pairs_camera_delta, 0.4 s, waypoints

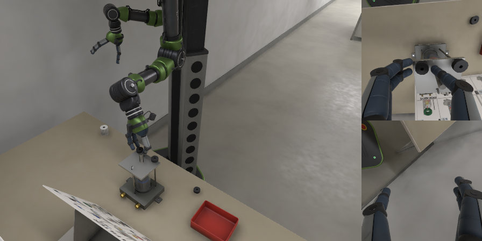R -412 -354 1479, -51 79 34, -77 -25 -59, 126, tips 0 -75 146, 12 74 147, -12 74 147. L -157 108 1018, -4 81 59, 69 45 -57, 37, tips 0 27 146, 12 -26 147, -12 -26 147. Base. Camera 882, 4 -80 -59

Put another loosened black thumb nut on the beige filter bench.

R: position x=+0 y=+0 z=+0 rotation rx=+0.0 ry=+0.0 rz=+0.0 index index_x=+0 index_y=+0 index_z=+0 middle middle_x=+0 middle_y=+0 middle_z=+0 | L: position x=+0 y=+0 z=+1 rotation rx=-0.1 ry=+0.4 rz=+0.4 grip=-10 thumb thumb_x=+0 thumb_y=-5 thumb_z=+0 index index_x=+0 index_y=+5 index_z=+0 middle middle_x=+0 middle_y=+5 middle_z=+0 | base forward=+0 left=+0 turn_left=+0.0
